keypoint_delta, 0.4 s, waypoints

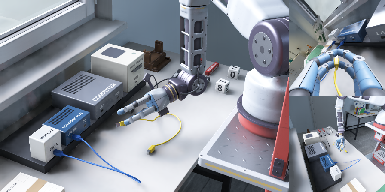R -41 819 1249, -85 27 -45, -21 60 77, 0, tips 18 -3 146, 18 6 146, -18 9 145, -18 -12 145. Base. Camera 1661, 1 51 86, 100 -2 0

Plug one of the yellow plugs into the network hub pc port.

R501506488484489528489494524t500534475i500454459m500456466r500545466 B500500500
